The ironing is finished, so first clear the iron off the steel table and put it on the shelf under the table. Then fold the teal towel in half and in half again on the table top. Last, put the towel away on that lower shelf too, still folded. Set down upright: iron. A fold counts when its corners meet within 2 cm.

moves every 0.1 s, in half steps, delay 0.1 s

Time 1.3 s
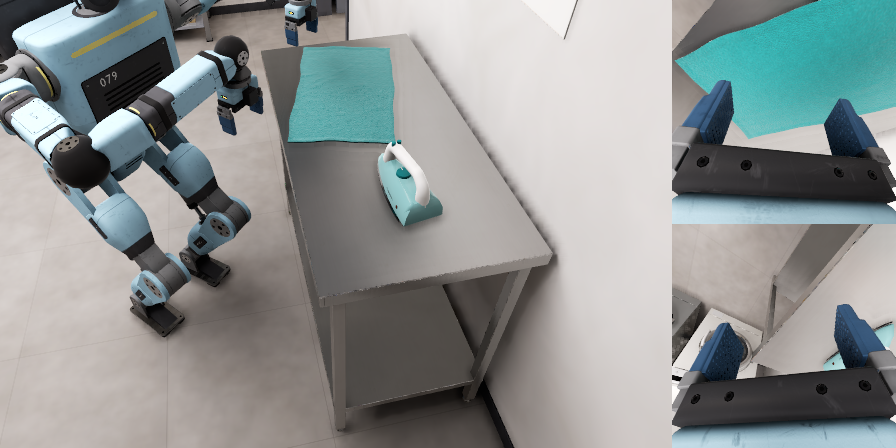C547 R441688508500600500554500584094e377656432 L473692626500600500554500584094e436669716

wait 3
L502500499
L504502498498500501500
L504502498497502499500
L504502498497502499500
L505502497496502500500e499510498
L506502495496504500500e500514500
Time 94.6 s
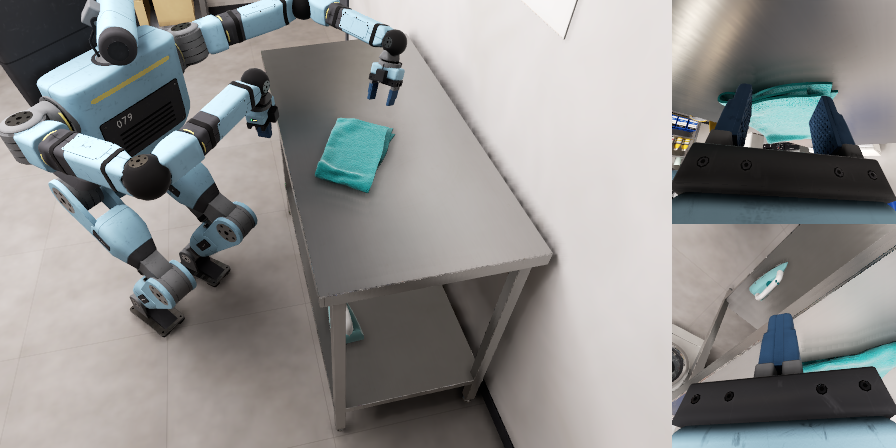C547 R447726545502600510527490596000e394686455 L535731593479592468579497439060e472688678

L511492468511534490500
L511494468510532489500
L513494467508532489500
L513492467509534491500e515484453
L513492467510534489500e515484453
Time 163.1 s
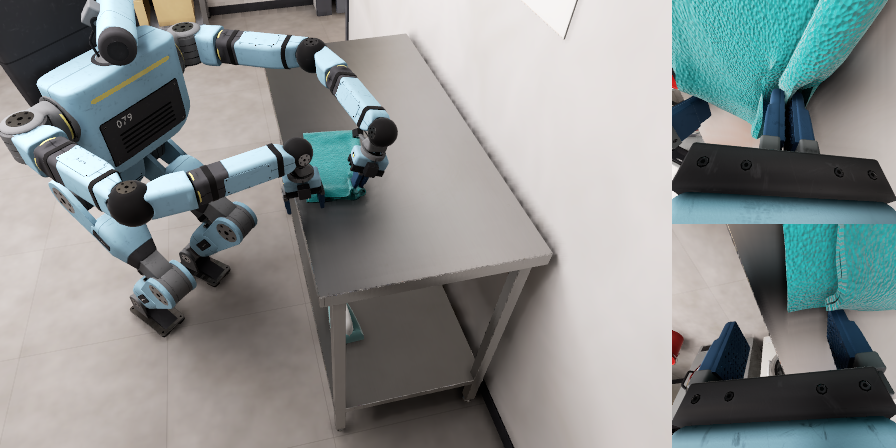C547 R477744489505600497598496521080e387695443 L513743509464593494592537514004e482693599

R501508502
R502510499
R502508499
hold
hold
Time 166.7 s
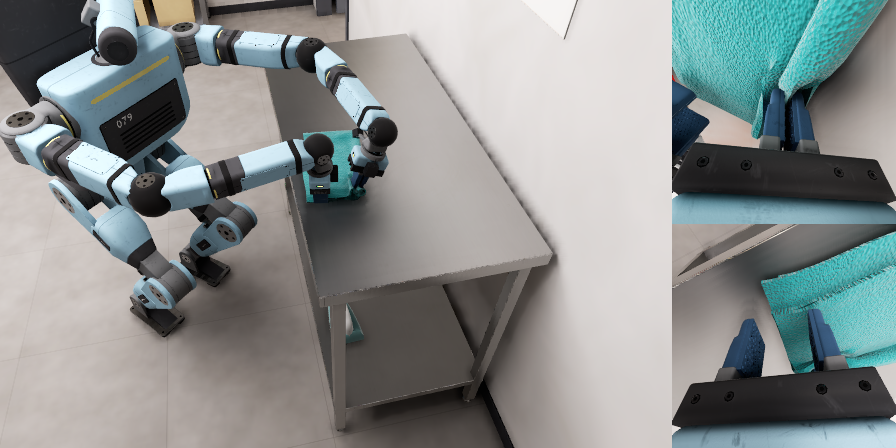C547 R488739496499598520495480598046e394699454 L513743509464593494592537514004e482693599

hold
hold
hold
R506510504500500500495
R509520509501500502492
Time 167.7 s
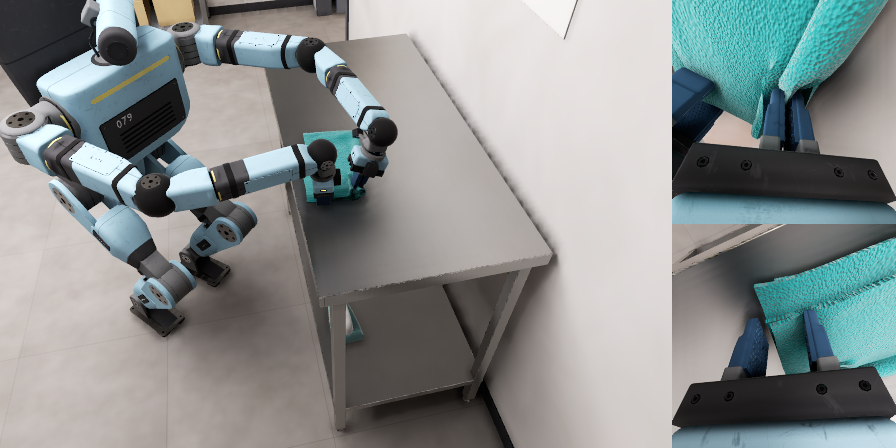C547 R489744498498598521492479597038e396701456 L513743509464593494592537514004e482693600

R500504504500500500492
R501502506498500501500
R501502506496500500495
R501500506494500501500
R500500504494500501490
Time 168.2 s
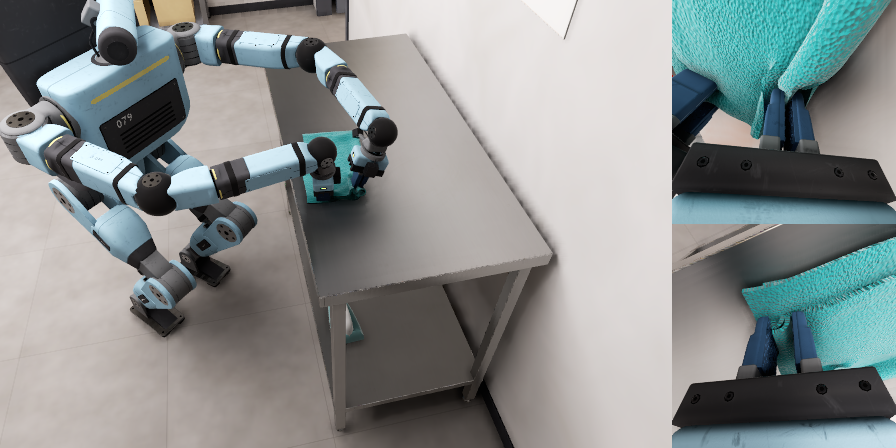C547 R489744499498598519492481598019e396701457 L513743509464593494592537514004e482693599

R501502506496500500490
R501502506496500500500
hold
hold
R502504499500500500495
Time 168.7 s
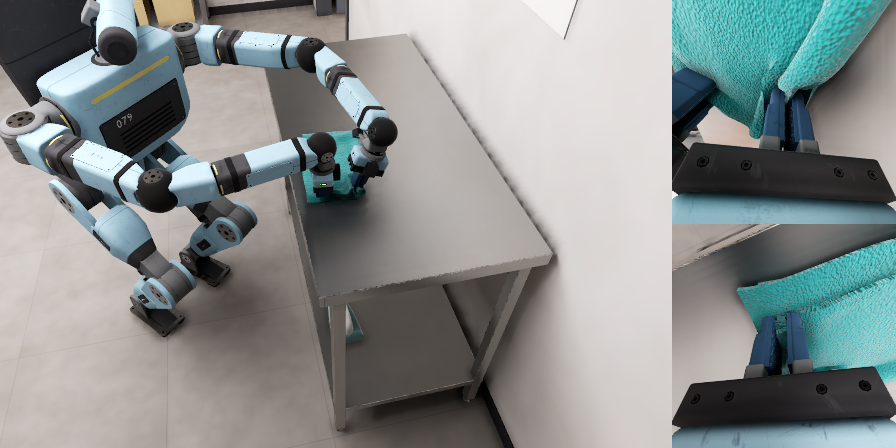C547 R489743501498599515492485599010e397700458 L513743509464593494592537514004e482693599

R502504499500500500495
hold
hold
hold
hold
R499494498
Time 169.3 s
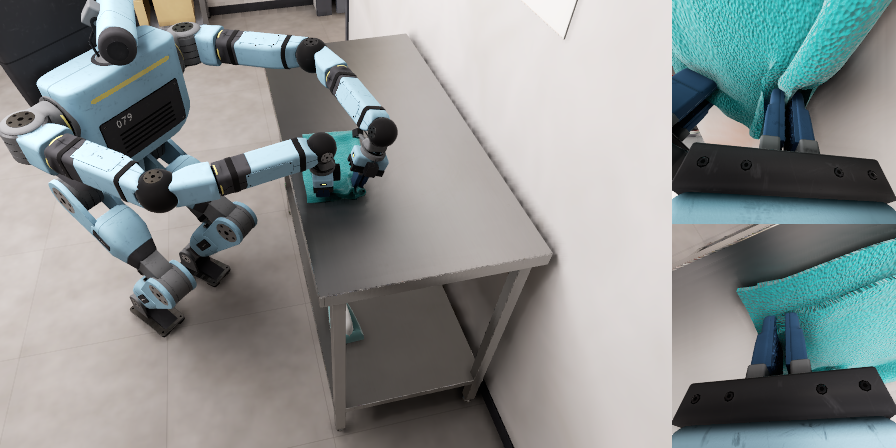C547 R489744501498599515492485599007e397700458 L513743509464593494592537514004e482693599

R497488499
R490486498
R484488499
R481492498
R479498497
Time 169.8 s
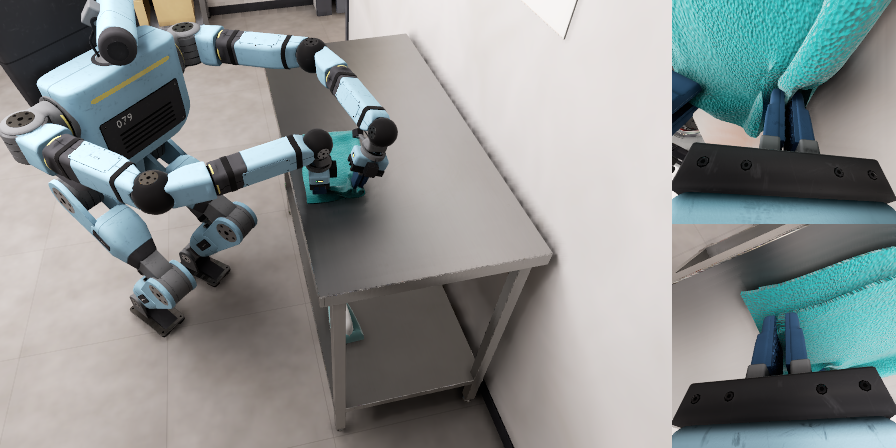C547 R486740501499599515492485599007e395698456 L513743509463593494592537514004e482693599

R480500496
R481502498
R483504497
R486506498
hold
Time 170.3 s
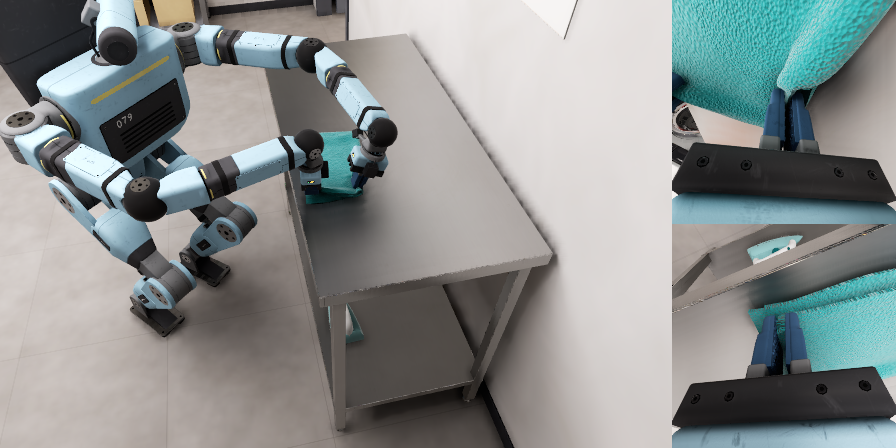C547 R481740500499599515492485599007e392699450 L512743509463593494592537514004e482694599

R497502499
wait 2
R500498500 L501498502
R501492502 L499486503
R501480506 L497474508e502478510
R501470511 L496462511
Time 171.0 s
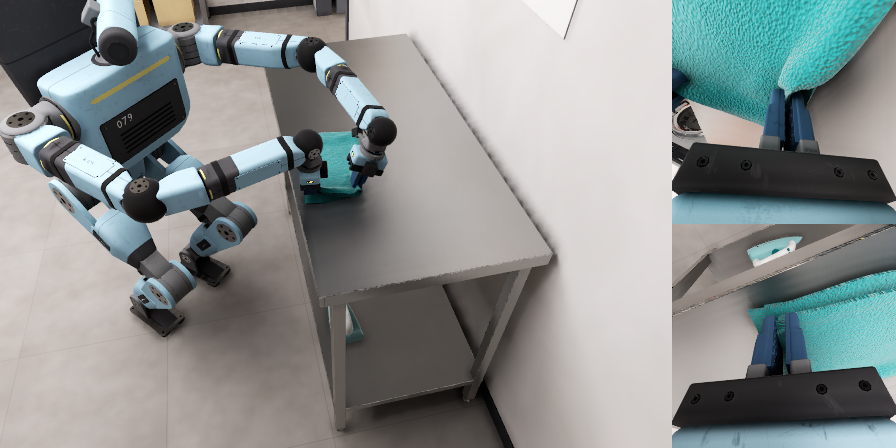C547 R481740500499599515492485599007e392699450 L512742509463593494592537514004e482693600

R499458516 L495452513
R496450520 L494448516
R495444527 L497442521
R493438532 L494440525
R493440532 L494440525e501468526
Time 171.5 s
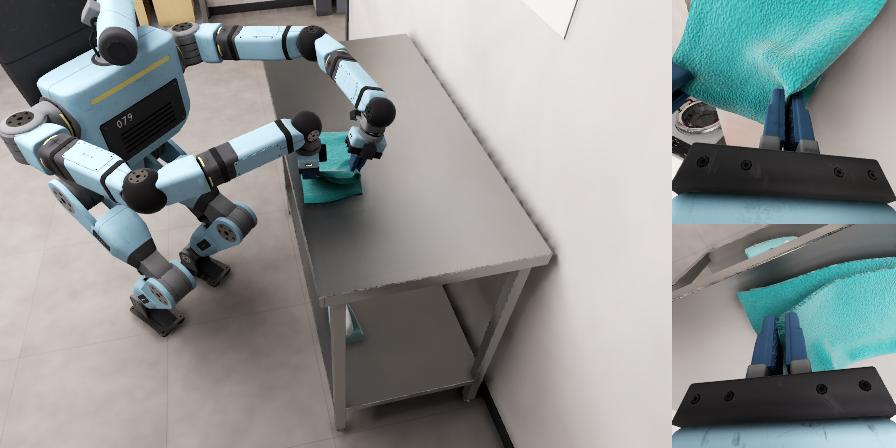C547 R480728505499599515492485599007e393692452 L511729513464593494592537514004e483686606

R494444529 L496444524e500470524
R495456527 L494454520e500478520
R495468522 L497466517e499480516
R499482512 L498482510e500488509
R499494503
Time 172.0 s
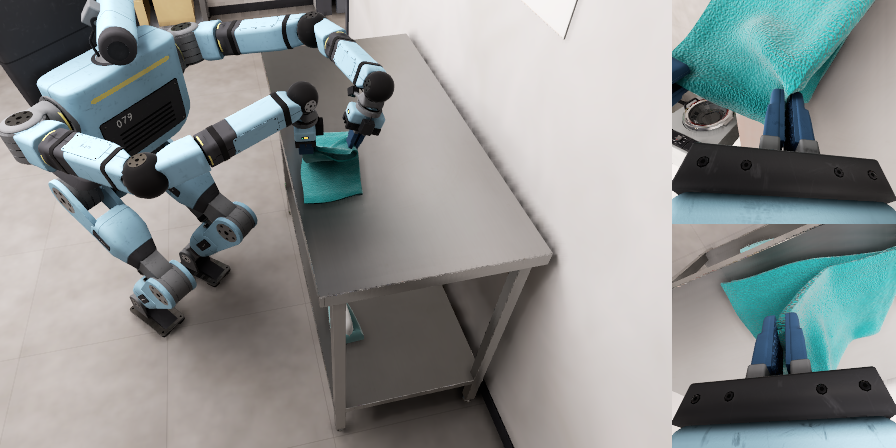C547 R479714513498599515492485599007e394685456 L510715519464593494592537514004e483678612

hold
L502500499
hold
hold
hold
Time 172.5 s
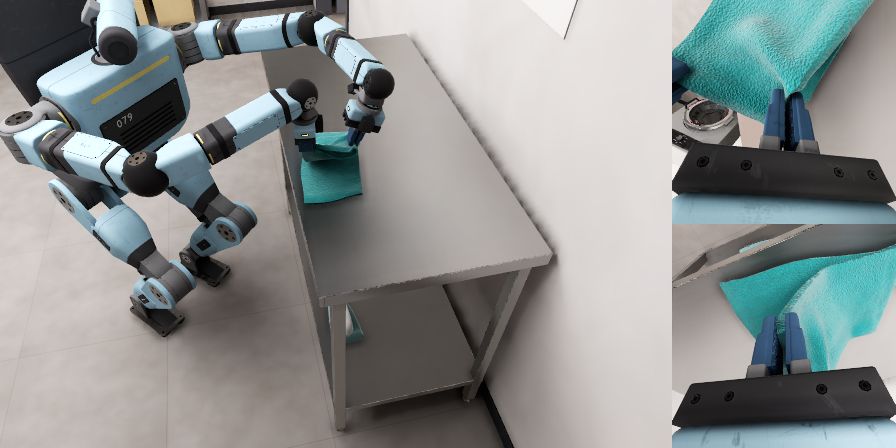C547 R479713513498599515492485599007e395684456 L509714520464593494592537514004e483678612

hold
hold
R497508495502500499500 L495504498501502502500
R497518488 L490512494501504502500
R498530481 L493526486500506500500
R500542476 L498540481500506500500
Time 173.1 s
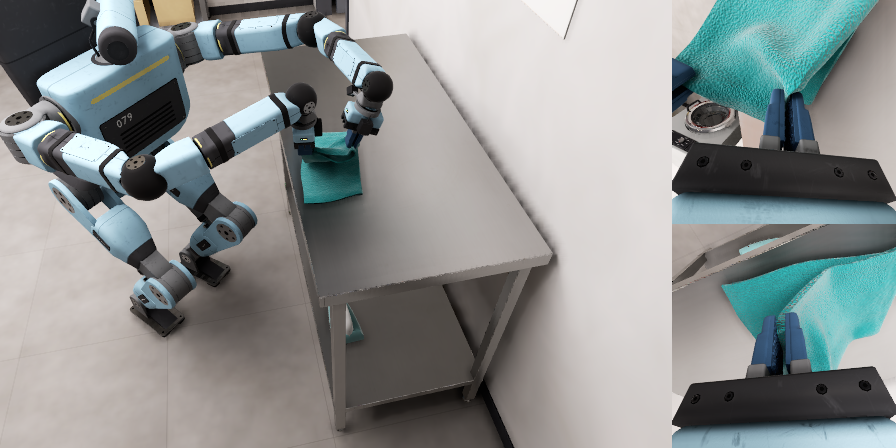C547 R478715512499599516492484598007e394686454 L508715519463593495592537513004e483679612

R504550471 L502550477500504500500
R505556469 L503556474500504500500
R504556471 L502556477500506500500e497522470
R504552476e492520488 L504552480500506500500
R503548483 L504546485
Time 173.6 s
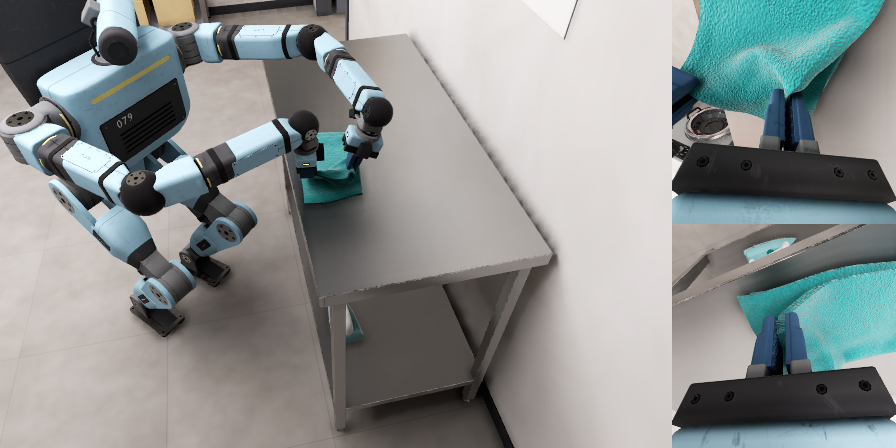C547 R479731504499599516492484598007e392693450 L509730512462593497592538508004e483685605

R505540487 L504542489498504501500
R504532489 L503532492
R501524493 L502526495e498502492
R501514497 Le499496498
hold
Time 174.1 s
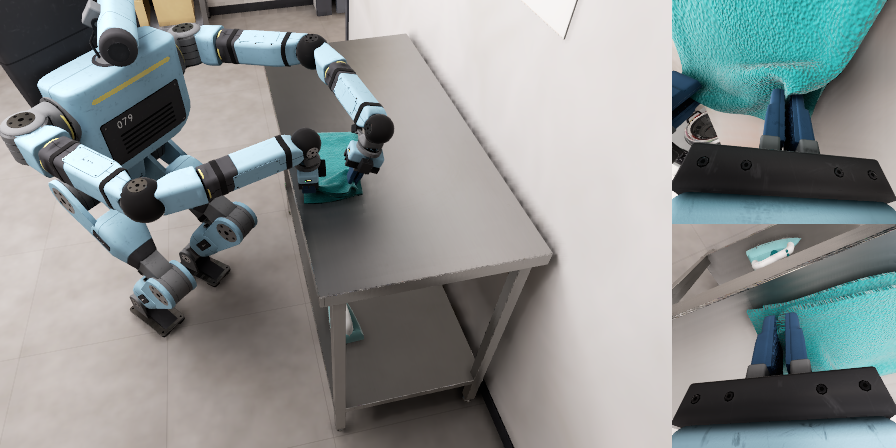C547 R480740501499599516492484598007e391697449 L509740510462592498592538506004e482691600

L499502503
L500502500
hold
hold
hold
R498498501 L498498501
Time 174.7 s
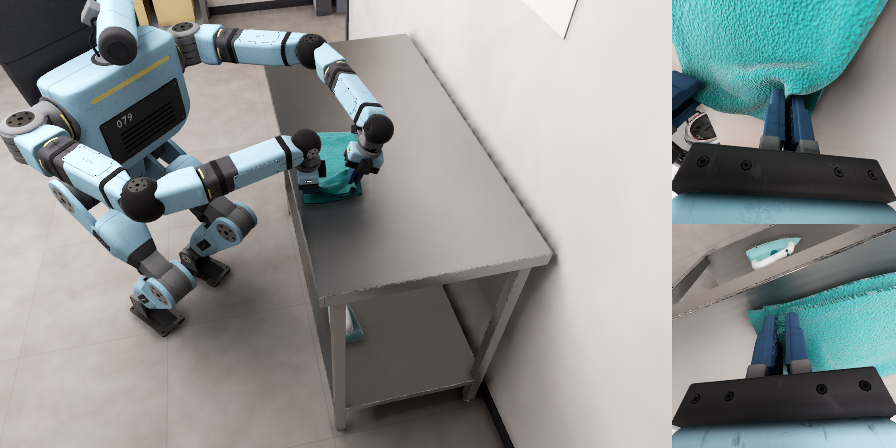C547 R480740501499599516492484598007e391697449 L509740510462593497592538506004e482691600

hold
L500498500
L502500499500500500500
hold
R502506499 L499504498500500496500
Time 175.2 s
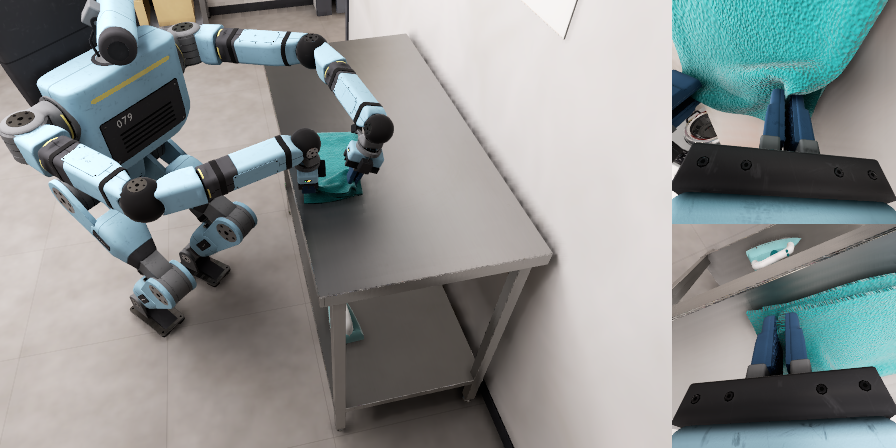C547 R480740501499599516492484598007e391697449 L509740510462593497592538507004e482690600

R502514499 L500512496500500491500
R502518499 L503516496502502490500
R502516499 L501514497502502490500
R500510500 L502510499499500485510
L505506502501500478508
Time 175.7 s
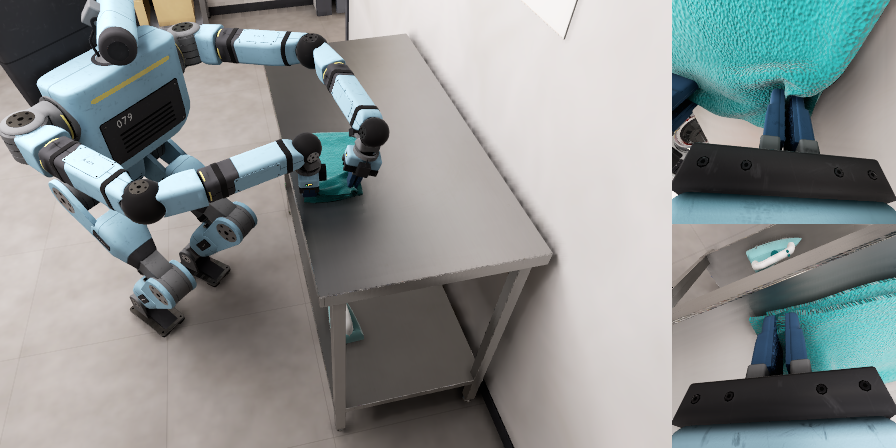C547 R480743501499599516492484598007e391699449 L509742509470595498595530507004e482690600

R499502498496500500507 L510504502501500475519
R500502496493500499500 L513502499502500472500
R501502493491500500519 L515500499502500472525
R501502488487500500500 L516498501501500475500
R502500486486500498514 L514498502500500482508
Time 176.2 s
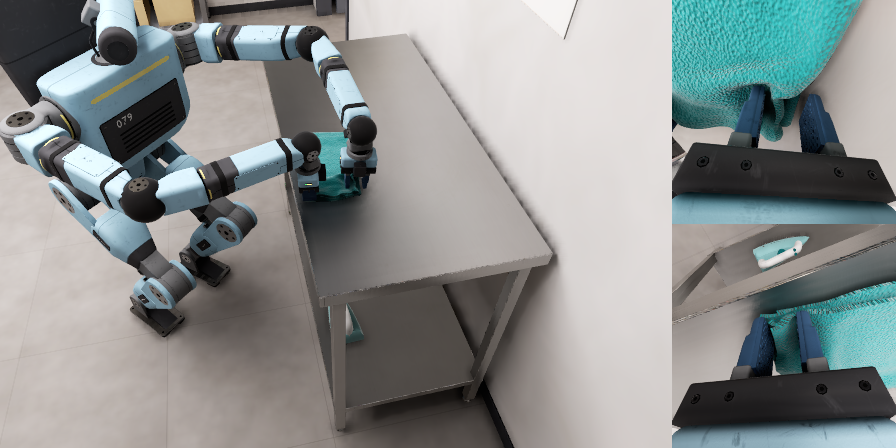C547 R480744499499599510492490599026e391698449 L513743509495600500600505507038e482686603

R501500484488500499500 L512500501
R501502484494500501507 L507498501
R503502488496500500500 L504492500
R501498493 L502480499
R501492497 L500468500e497478499
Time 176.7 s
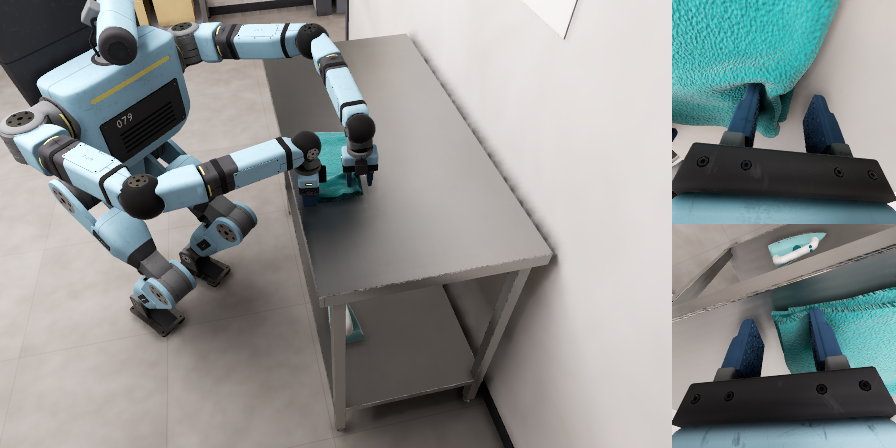C547 R480743496500600502492498600047e391695449 L515741509500600500600500507046e482684603

R499482498 L500458500
R500472500 L500454500
R500466500 L500458500
R500466500 L500464500
R500476500 L499478498
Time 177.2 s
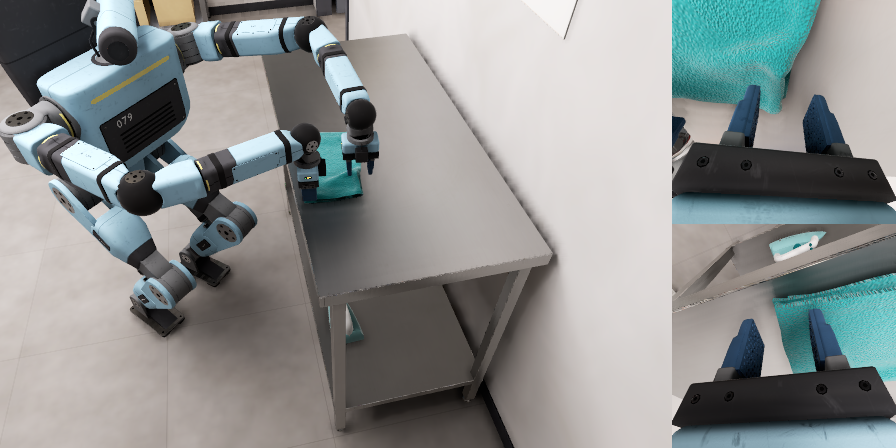C547 R480736496500600502492498600047e391692449 L515730509500600500600500507046e481679604

L499492498
hold
hold
hold
R499504516505500502500 L496498511500510500500
R498510534512500501500 L492498521500520500500
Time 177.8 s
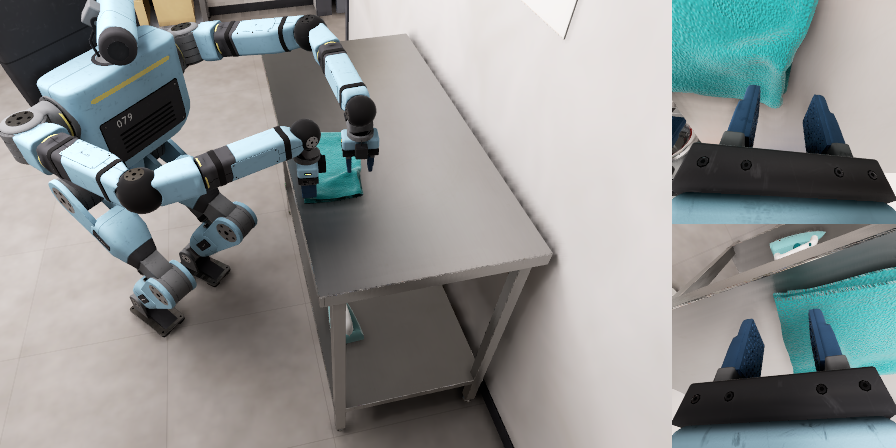C547 R480734496500600502492498600047e391691449 L515728509500600500600500507046e481677604

R500516538514500502500 L490498531500526500500
R499522531516500501500 L487498533500530500500e504490538
R498526519 L488496535500532500500
R499524507 L486496535500532500500
R501520502 L485498538500534500500
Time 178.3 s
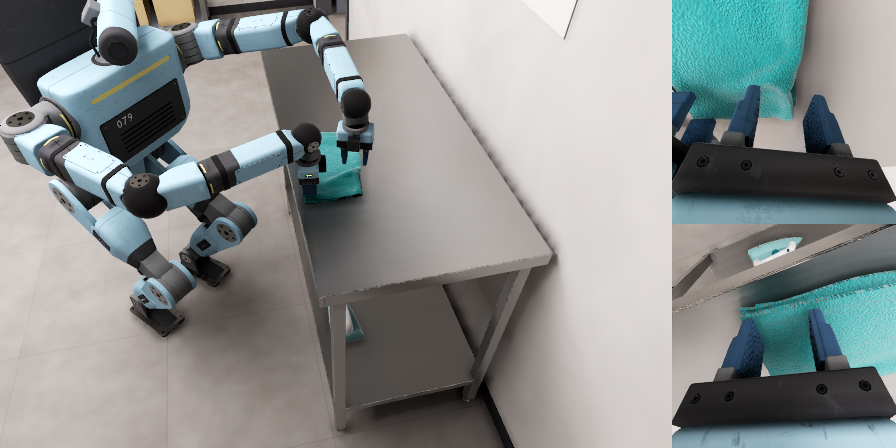C547 R480739503499599513492487599047e392696451 L512727517500600500598500482046e483676613

R500514500 L486498540500534500500
R499508498 L487498537501534502500
R500502500 L486498535503534501500
R500494500 L484500536502534499500e500496538
R499484498 L485498538500534500503e499494540
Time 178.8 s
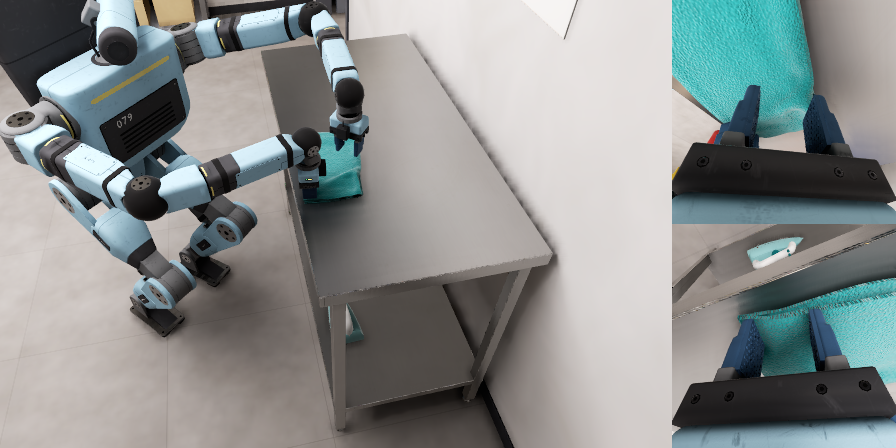C547 R480742504499599513492487599047e392698451 L508726528500600500587500451046e484677625

R499470489496500500500 L484498536501534502500e498498538
R501462479488500499500 L484500536501534502504
R501466473486502498500 L484502536500534500500
R499476474487500500500 L482502537500534500500
R499488483 L481502535500534500500
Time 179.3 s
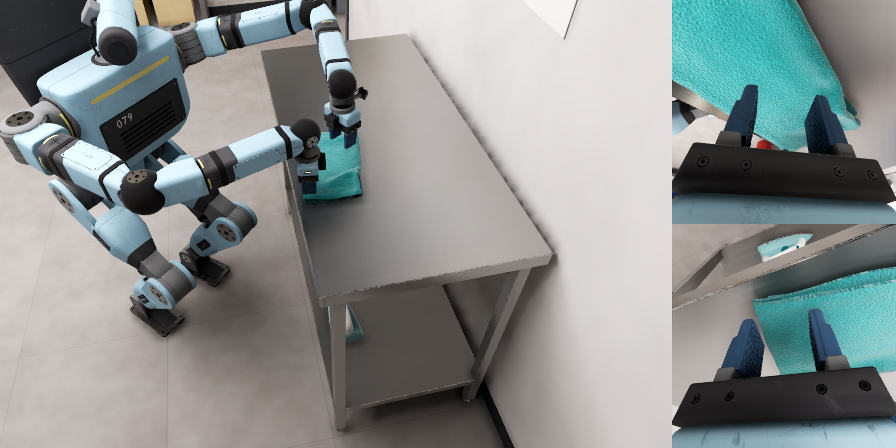C547 R480735500500600506493494600047e392692450 L503726538501600500566500425050e483677636

R500496496497500499500 L483504535500534500504
L483504535501534502500
L481504535501534502500e494500534
L481504535500532500500e492496535
L481504535500532500503
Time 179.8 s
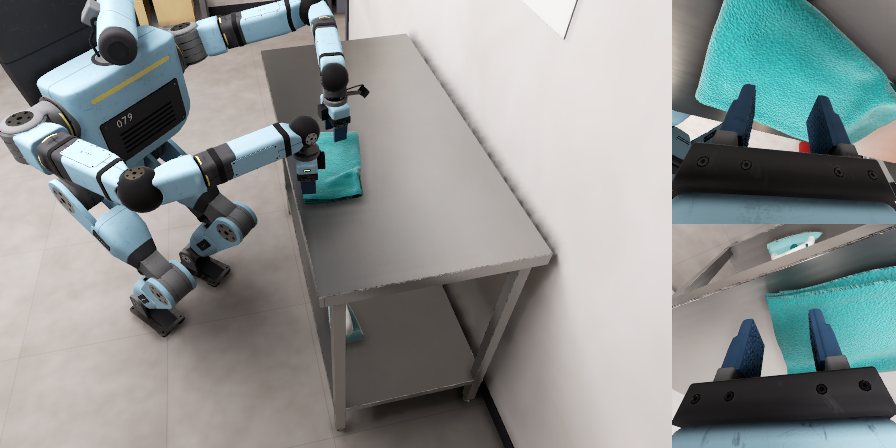C547 R480733498500600503492497600047e391690450 L498727548500600500537500407054e482678647

L483504535500532500500
L485504529500528500500
L489504523501522502500
L491502518501516502500
L495502509500510500500
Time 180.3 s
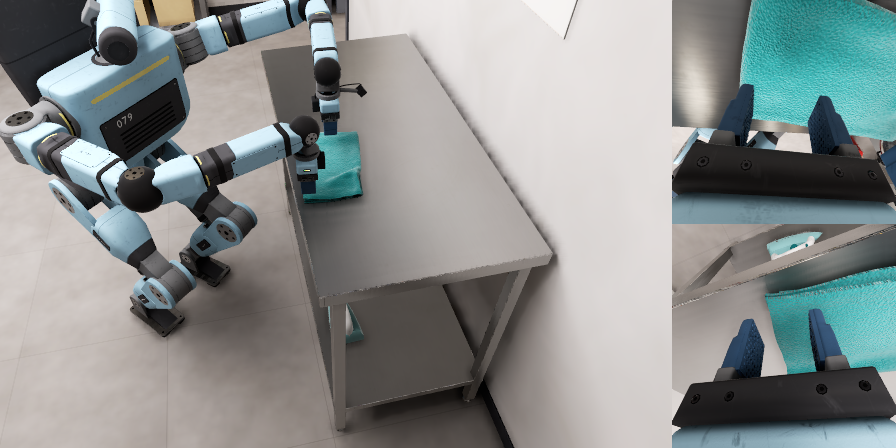C547 R480733498500600503492497600047e392690450 L494728557500600500510500401057e480680656

L499500503
L500500500
hold
R501502497503500501500
R505512491510500502500
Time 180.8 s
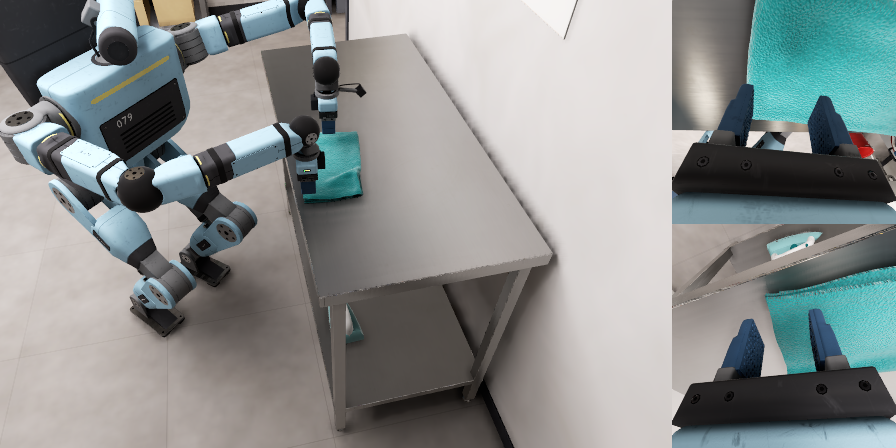C547 R480733498500600503492497600047e392690450 L493728558500600500506500400057e480680657

R507522486519500502500
R505530491525500501500
R502534499525500501500
R499530503518500500500
R499524503509500500500
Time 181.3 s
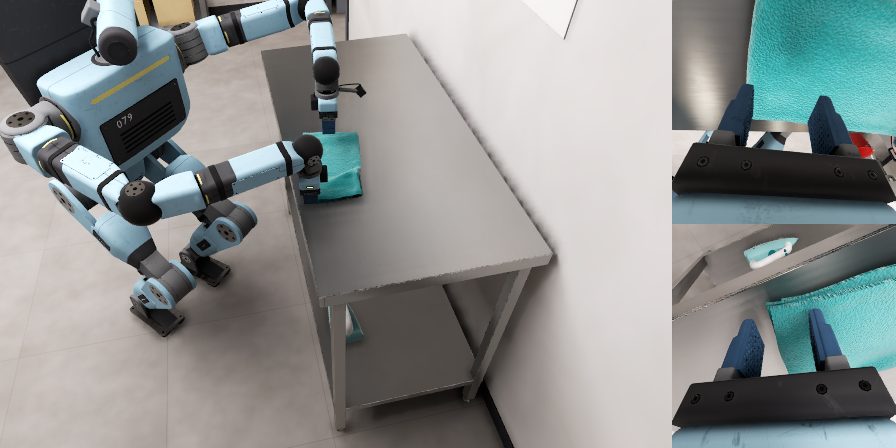C547 R481740496498598522492478597047e390698447 L493728558500600500506500400057e480680657

R499514512504500500500
R499504521
R498500523
R498498523
R497498517
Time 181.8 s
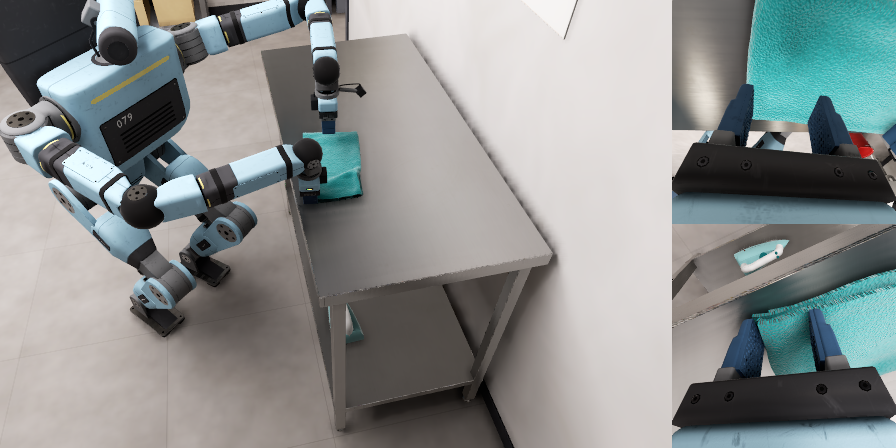C547 R480743500498597525492475597047e390702447 L493728558500600500506500400057e480680657

R500500509
R501500497
R502500486
R502500477
R501496475
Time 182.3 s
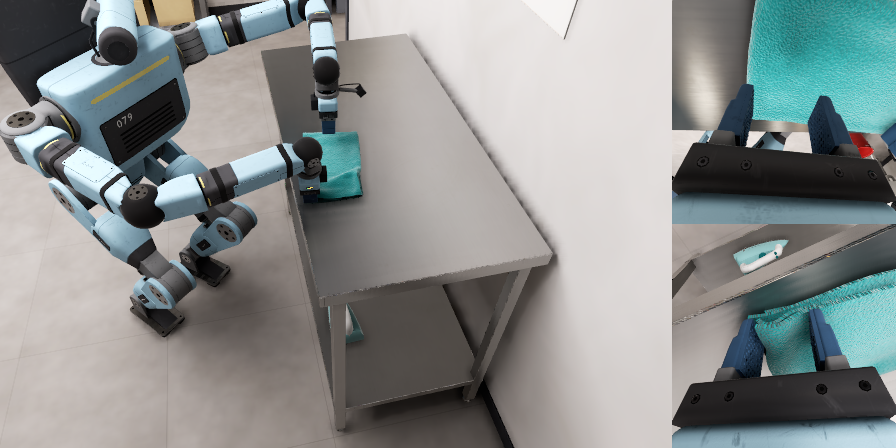C547 R480743500498597525492475597047e390702448 L493728558500600500506500400057e480680657

R501486475496500502500
R497472475494500501500
R484460475
R467454471497500499500
R442466466496500500500
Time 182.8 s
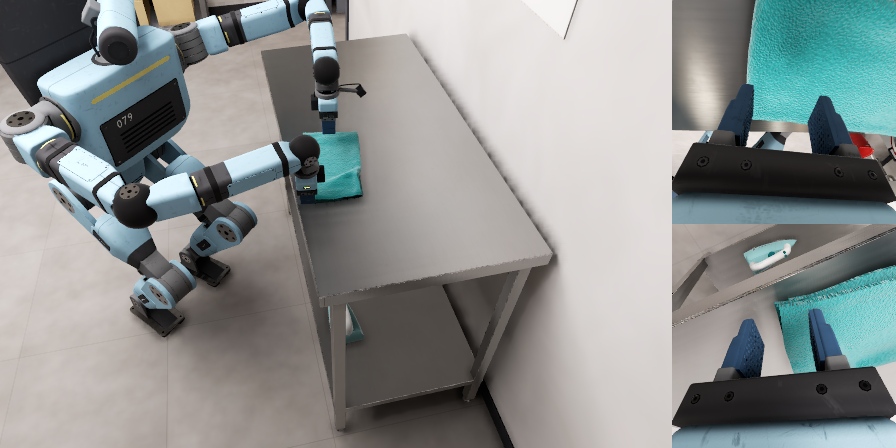C547 R479737494498598522493478597047e388698444 L493729558500600500506500400057e480680657

R420482458494500501500
R409494452494500501500
R404500452494500501500
R404502452494500501500
R404504452491500500500
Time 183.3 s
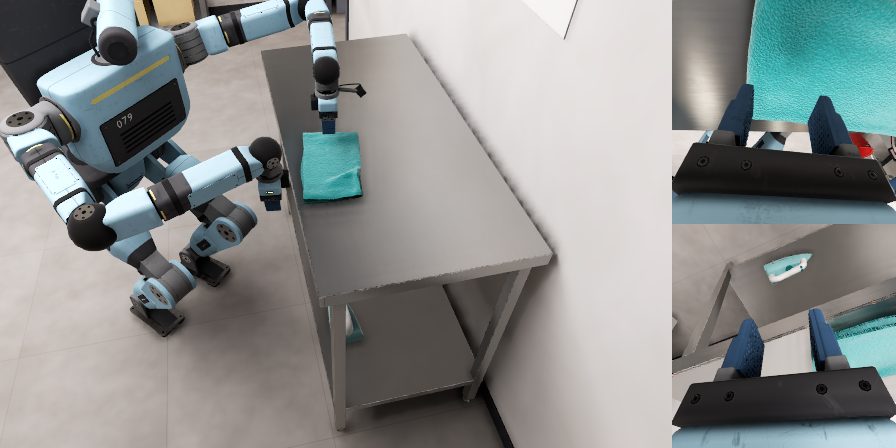C547 R455732481499599516492484598047e371695426 L493728558500600500506500400057e480680657

R403504453491500500500
R403502453494500501500
R404502452492500502500
R404504452492500502500e407492458
R404502452492500502500
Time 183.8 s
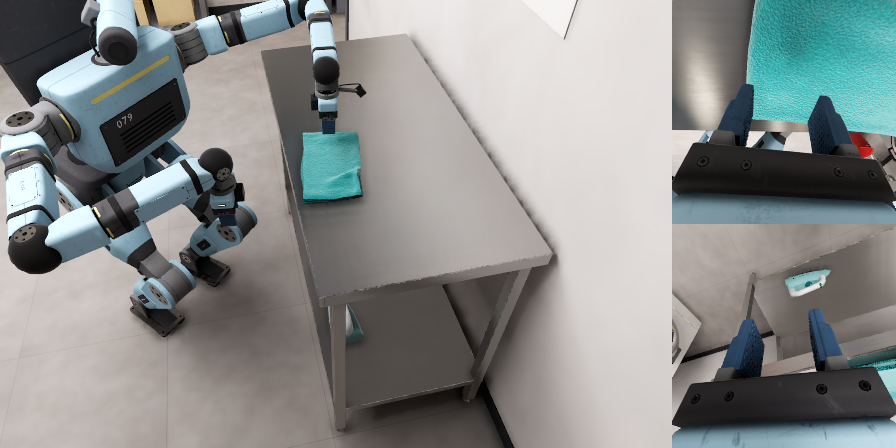C547 R428732468500600508493492599047e347695411 L493728558500600500506500400057e480680657

R405502454494500501500
R411504456494500501500
R421502460494500501500
R435500466494500501500
R449500476
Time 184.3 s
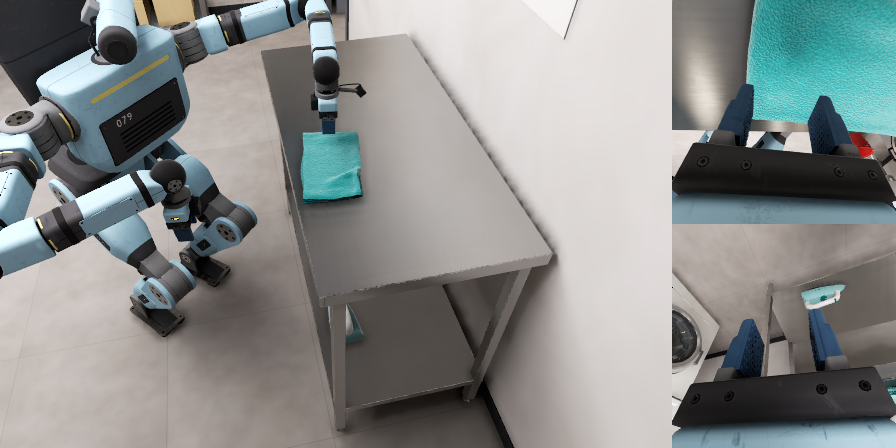C547 R404733456500600502493498600047e321694403 L493728558500600500506500400057e480680657

R472502487
hold
hold
hold
L497520504500498500500
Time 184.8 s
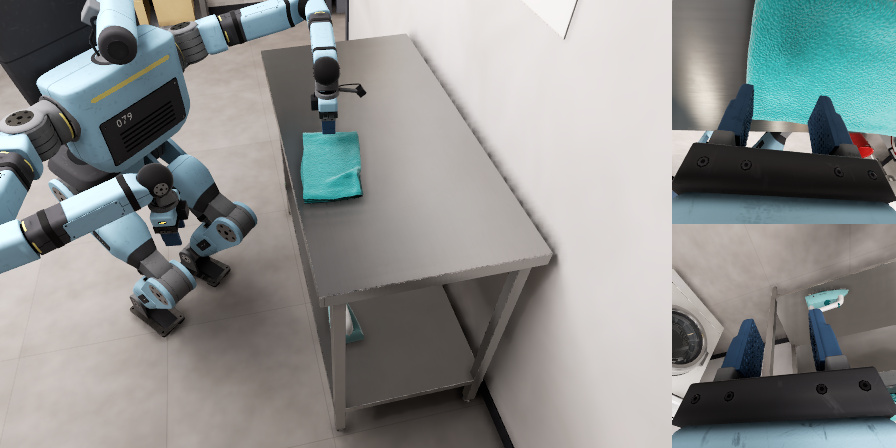C547 R399733453500600501493499600047e313694402 L493729558500600500506500400057e480680657

L497540508
L499544507
L498540505501498502500
L497532504
L498526501
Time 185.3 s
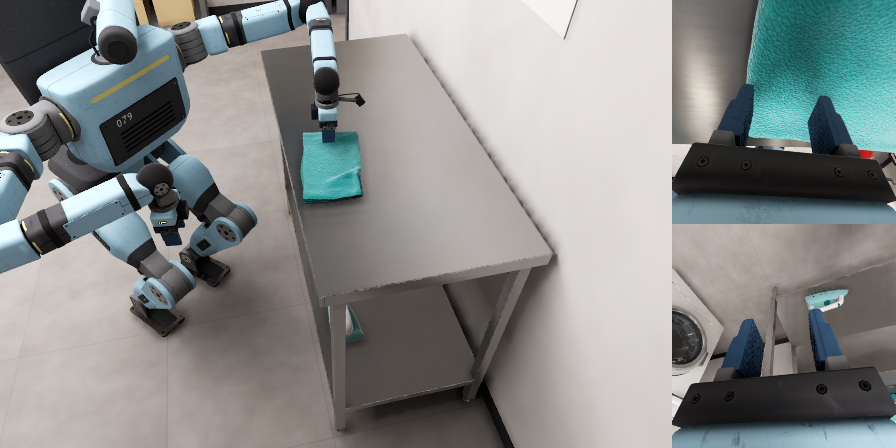C547 R399733453500600501493499600047e313694402 L492737559500600500507500400057e480684658

L500524500
L500522500e500500500
Re497492499 L500514500
hold
hold
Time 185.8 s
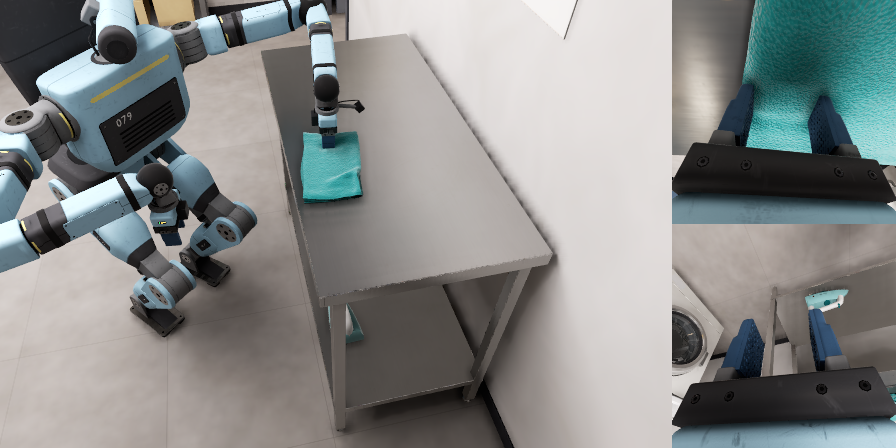C547 R399733453500600501493499600047e313694402 L492743559500600500508500400057e480685658

hold
L500504496500500500490
L500506491500500500490
L501506488502500499490
L501504488502500499490
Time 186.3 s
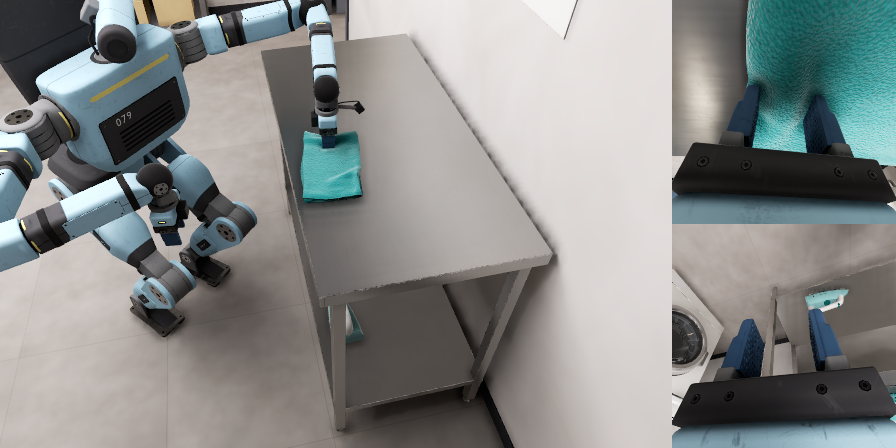C547 R399733453500600501493499600047e313693402 L492743558500600500508500400045e480685657

L501504488500500500490
L501504488500500500490
L501504488500500500490
L501504488500500500490
L501504488500500500490
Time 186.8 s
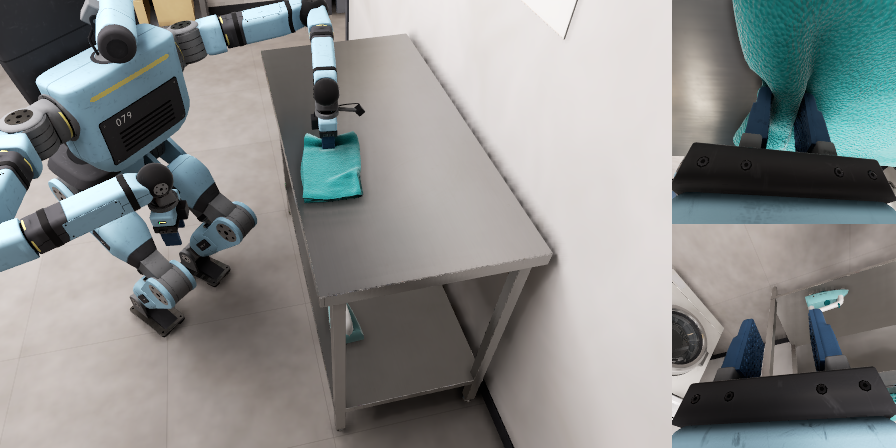C547 R399733453500600501493499600047e313693402 L493743555500600500508500400020e481685654

L502506490501500502490
hold
L501504497500500500500
L499504498500500500492
L500506500500500500492
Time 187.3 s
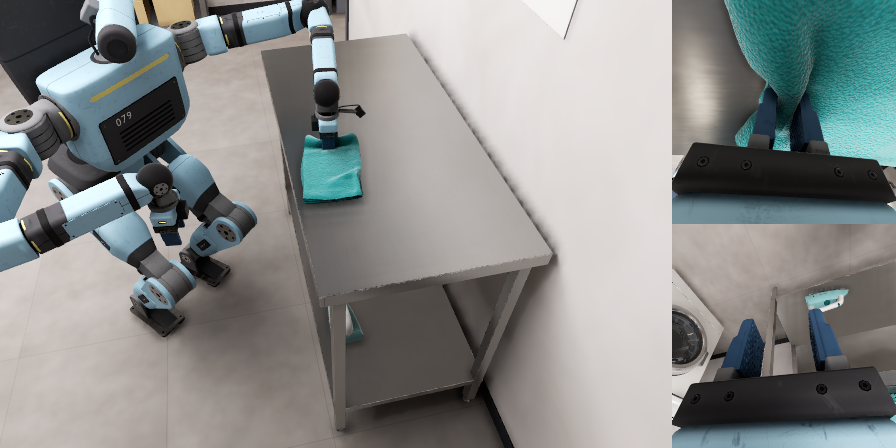C547 R399733453500600501493499600047e313693402 L493743554500600501507501400016e482685652

hold
hold
L497488495
L492468488
L487450482
L483434479e499468485
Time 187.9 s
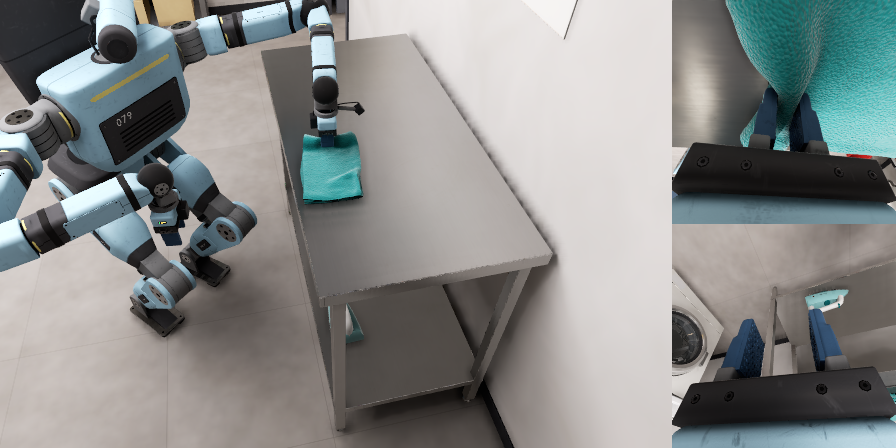C547 R399733453500600501493499600047e313693402 L492739552500600501507501400016e482683651

L480422476e499462483
L479418474498500501500e498462481
L478418473e498464477
L477418471e498466472
L473422466e497462466
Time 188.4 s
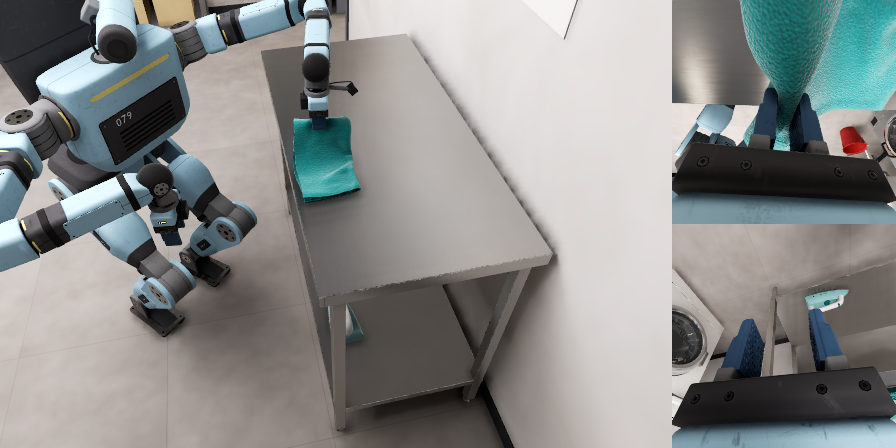C547 R399733453500600501493499600047e313693402 L486719546500600500507500400016e482674646

L468426460e496460460
L461432454e496464453
L456438450e494466450
L455448446e494468445
L450456442e493472439
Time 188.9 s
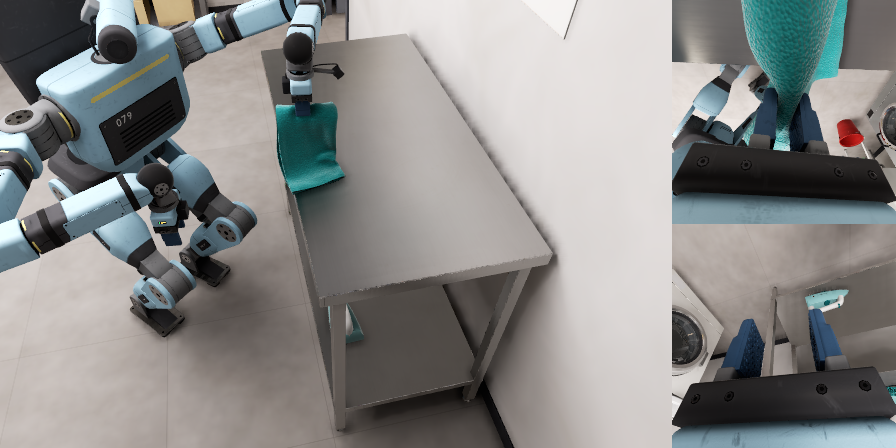C547 R399733453500600501493499600047e313694402 L475698533500600500507500400016e480664634

L446466437e490472436
L445474435498500501500e487474435
L444480433e486478433
L442486434e485482430
L442490432e482484429
